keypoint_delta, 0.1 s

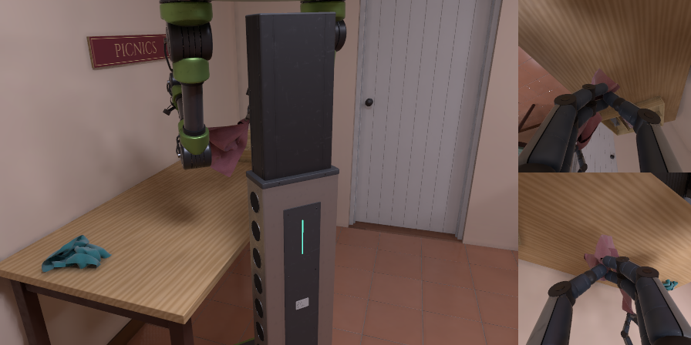R -60 371 1747, -35 94 2, 17 9 -98, 0, tips 0 -6 143, 12 6 145, -12 6 145. L -309 376 1633, 19 94 27, -63 -9 77, 0, tips 0 7 144, 12 -4 147, -12 0 144. Base. Camera 726, -1 34 94, 100 3 0

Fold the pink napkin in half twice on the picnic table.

R496484501501500498501499498t500510495i500492496m500492497 L494482499501499501501499501t500488494i500513494m500506497 B500500500
